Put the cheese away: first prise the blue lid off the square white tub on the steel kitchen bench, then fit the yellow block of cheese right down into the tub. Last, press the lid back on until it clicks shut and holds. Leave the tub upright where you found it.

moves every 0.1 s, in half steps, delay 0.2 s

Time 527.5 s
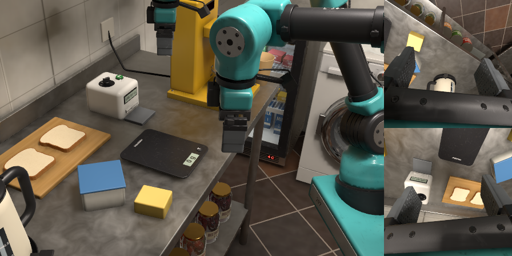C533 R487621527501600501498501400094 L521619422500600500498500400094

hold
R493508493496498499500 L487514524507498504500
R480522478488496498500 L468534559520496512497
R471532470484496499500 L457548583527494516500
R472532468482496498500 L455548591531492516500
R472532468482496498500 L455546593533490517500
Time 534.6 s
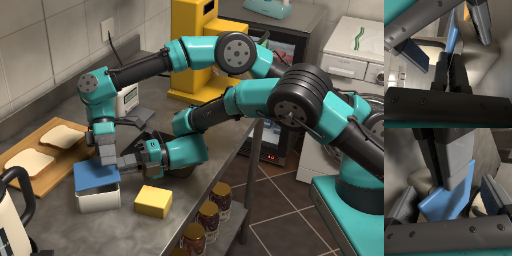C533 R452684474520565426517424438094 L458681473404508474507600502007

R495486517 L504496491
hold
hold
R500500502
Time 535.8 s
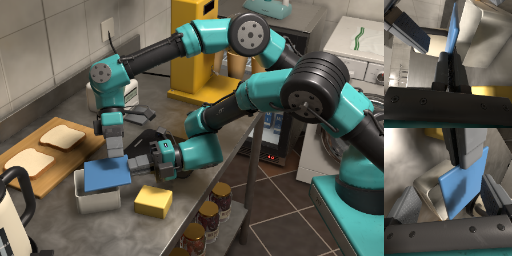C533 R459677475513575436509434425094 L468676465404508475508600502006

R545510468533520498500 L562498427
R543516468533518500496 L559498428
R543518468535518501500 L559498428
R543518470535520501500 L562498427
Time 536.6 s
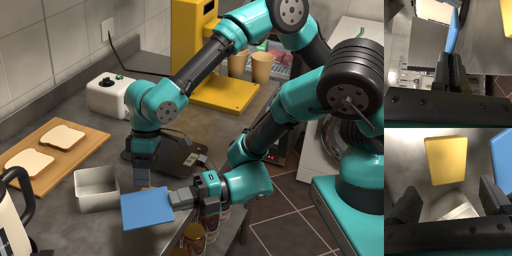C533 R479680461501598479483479404089 L495675433404508475508600502006

R524510482520512500500
R507504493
hold
L500500500
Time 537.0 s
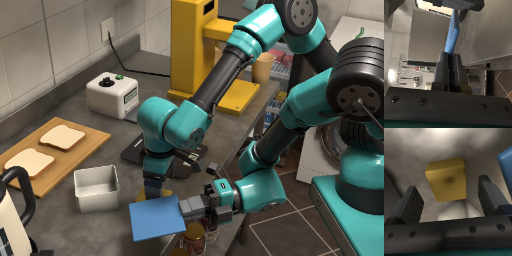C533 R487683455500600500471500404086 L499675427404508474507600502006

R498502502
R489520506
R478538510500500500503
R476546509
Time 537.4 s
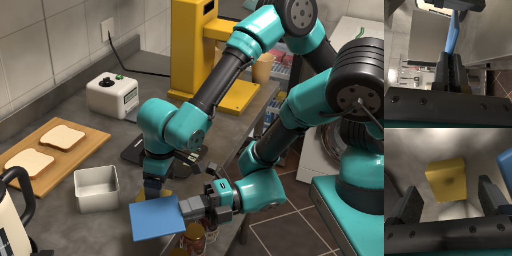C533 R486684455500600500471500404086 L499675427404508474507600502006

R482542507500502500494
R491536504
R494532501
R498520502
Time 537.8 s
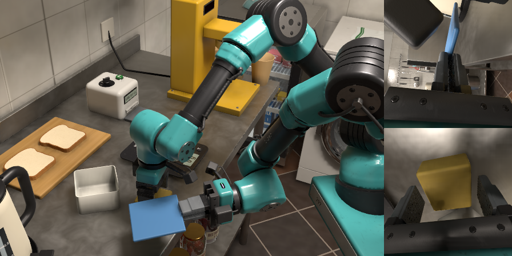C533 R482693457501600500470500404083 L499675427404508474508600502006

hold
R500500500
R500500500500500500473
R500500500
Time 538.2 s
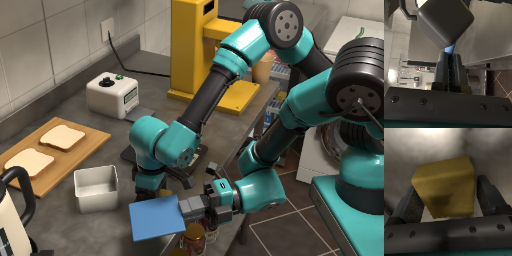C533 R482697457500600500470500404083 L499675427404508474508600502006

hold
hold
hold
hold
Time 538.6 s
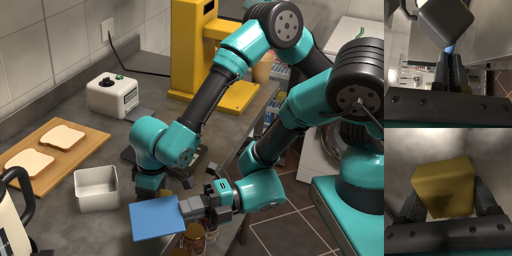C533 R482697457500600500470500404068 L499675427404508474508600502006

R498494500
R496468501
R491436502
R489418504500498500500
R483422503500496500500
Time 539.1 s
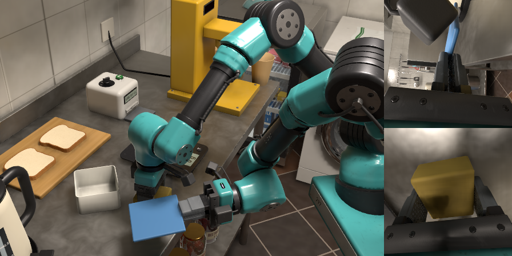C533 R481692457500600500470500404067 L499675427404508474507600502006

R464444507500486500500
R442468513500472500500
R429488516500466500500
R427496516500464502500
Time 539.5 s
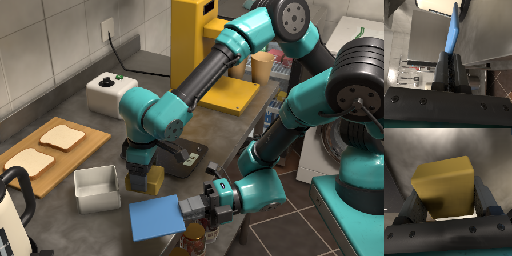C533 R475678459500600500478500402067 L499675427404508474508600502006

R425504518500464502500
R425502518502464500500
R427504518502464500500
R434502513500466502500
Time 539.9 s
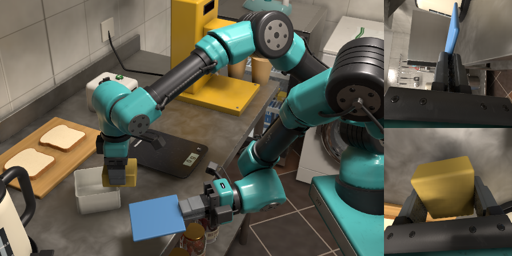C533 R459678463500600500505500400067 L499675427404508474508600502006

R457502510500480502500
hold
R500498500500498500500
hold
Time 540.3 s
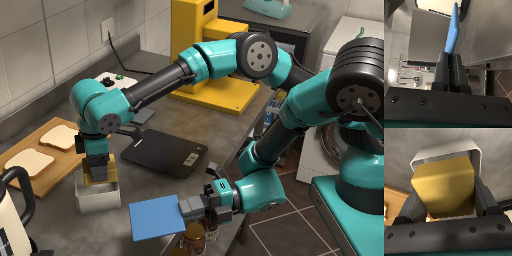C533 R448679466500600500524500403067 L499675427404508474508600502006

hold
R491514494
R482532490
R485544493500498500500
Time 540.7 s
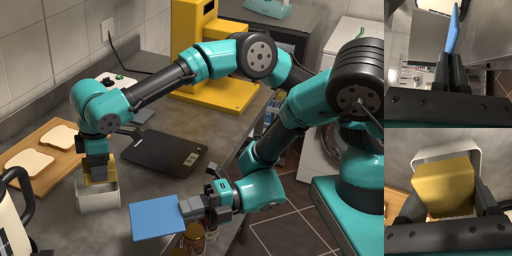C533 R448679466500600500525500403067 L499675427404508474507600502006

R496544499
R500540500
R500536500
R500532500
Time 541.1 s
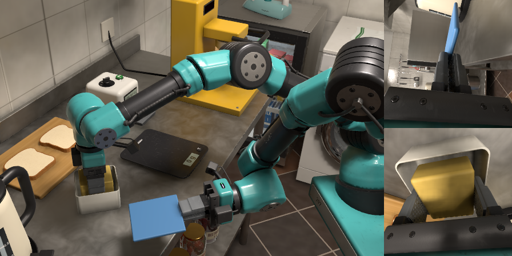C533 R445688465500600500526500403067 L499675427404508474508600502006

R500526500
R500518500
R500510500
hold
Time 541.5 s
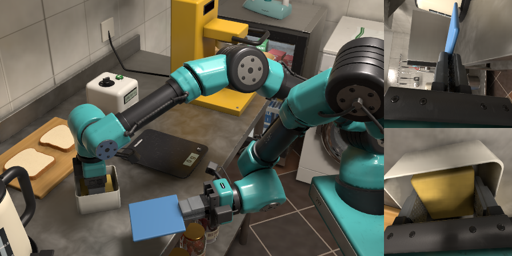C533 R445695464500600500526500403067 L499675427404508474508600502006

hold
hold
R500500500500500500514
R500500500500500500503
R500498500
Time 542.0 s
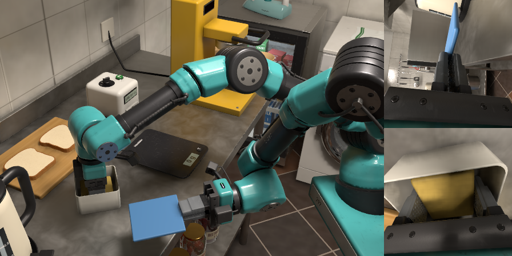C533 R445696464500600500526500403067 L499675427404508474508600502006

R500496500
R500486500
R500470500
R502454500
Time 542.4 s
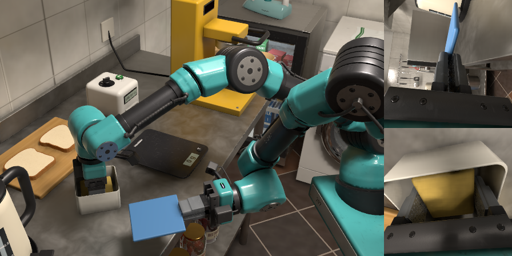C533 R445696464500600500526500403070 L499675427404508474508600502006

R502442500
R499442504500492502460
R496456509495478503460
R495470513493468503460
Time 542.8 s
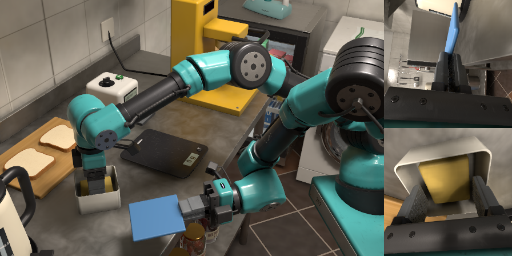C533 R445686464500600500526500403070 L499675427404508474507600502006

R495482515493464505460
R495490513493464505460
R495492515491462504460
R495492513491462504500
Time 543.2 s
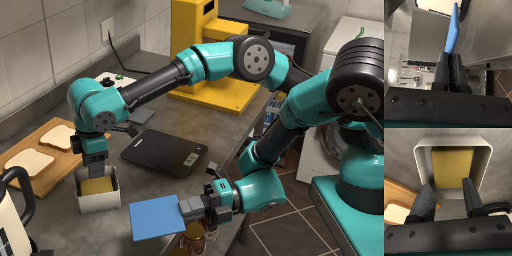C533 R444679467498600495546497411039 L499675427404508474508600502006

R495490515493464505500
R495492513493464505500
R495492515491462504500
R495492515491462504500 L493500513
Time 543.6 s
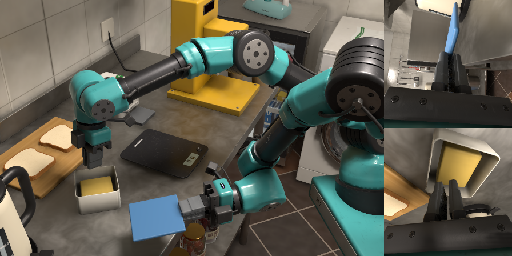C533 R443677470497599489569494428003 L499675427404508474508600502006

R495490515493462505500 L480502539
R495492513493462505500 L469504555
R497492516491462504500 L465504560
R497492516491464504500 L467506561
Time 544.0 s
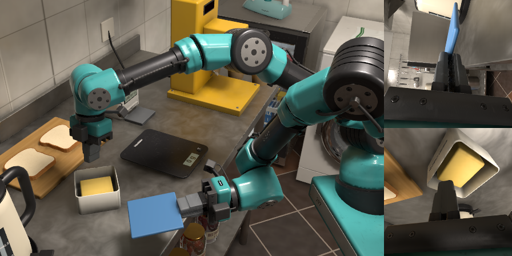C533 R442675473498598482587493450000 L497675431404508474508600502006

R495490513493464507500 L468504559
R495492513493462505500 L467504561
R497492516491462504500 L467504561
R497492516491464504500 L467504561
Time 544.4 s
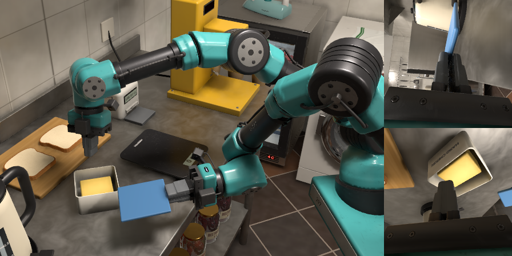C533 R442673476500597475597494477000 L490676444404508474507600502006

R497490514493464505500 L468504559
R497492514493462505500 L468504559
R497492516491462504500 L467504561
R497494514493472503500 L467506561
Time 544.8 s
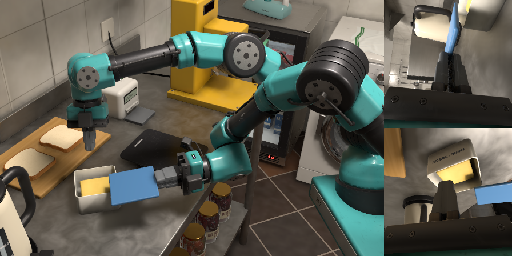C533 R441672480505595470600497505000 L483677457404508474507600502006

R499498506498486502500 L468504559
L474502546
L487502522
hold
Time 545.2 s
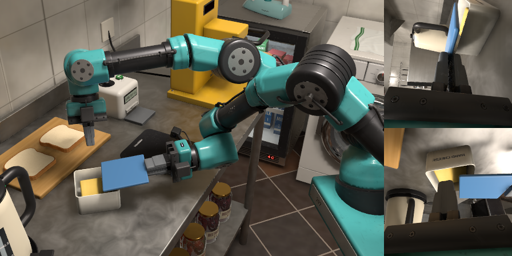C533 R441670482509594467597500526000 L476678471404508474507600502006

hold
R505504485 L480502490500498500500
R508508469500502500500 L459504482500494500500
R509510463 L451506478500494500500
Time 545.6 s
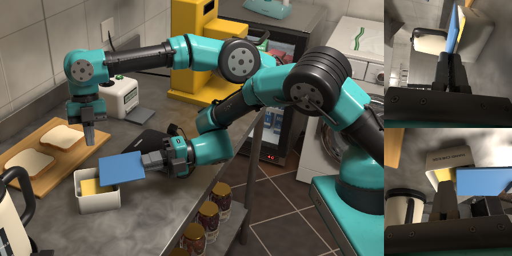C533 R441670482509594467597500526000 L475678473404508474507600502006

R509510467 L455506483500494500500
R509510465 L460510484
R509510463 L470518488500498500500
R509510463 L479520494
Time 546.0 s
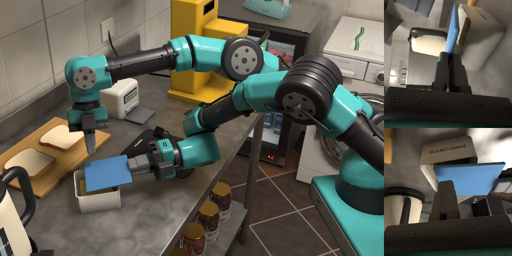C533 R442672475508594467597500525000 L465679470405508470507600502006

R509510465500502500500 L486522497
R509508467 L489516496
R511510467 L489510496
R507514473 L492504500
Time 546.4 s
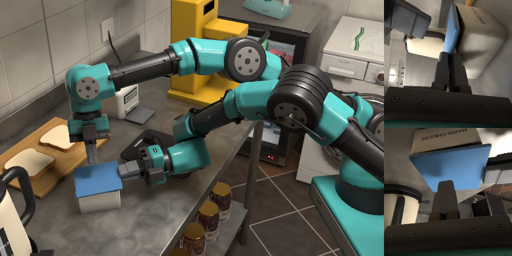C533 R444674467508594467597500525000 L460683468405507469507600502006

R506520481 L497502505
R502522488 L498502508
R502520492 L498500508
R501512496
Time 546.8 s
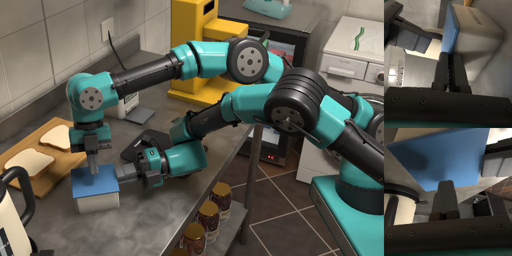C533 R446678461508594467597500524000 L458685468405507469507600502006

hold
hold
hold
R500512500 L500502500
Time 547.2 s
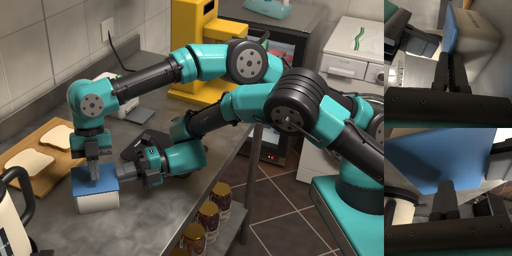C533 R446680460508594467597500524000 L458684469405508469507600502006

R500524500
R500528500
R500526500
R500536500
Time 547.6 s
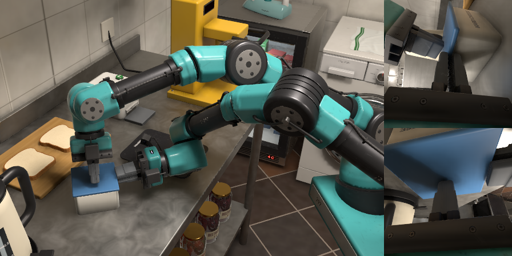C533 R446683460508594467597500524000 L458685469405507469507600502006

R500542500
R500544500
R500542500
R500528500
R500512500
R500494500
R500476500
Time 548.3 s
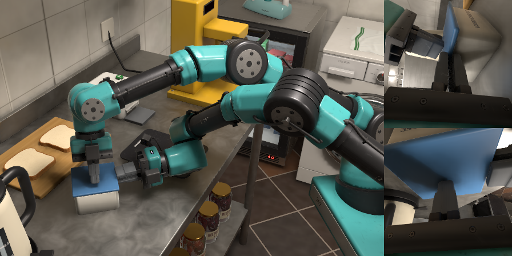C533 R446683460508594467597501524000 L458685469405507469507600502006

R500464500 L500498500
R500468500 L500494500
R500480500 L500492500
R500490500 L500494500
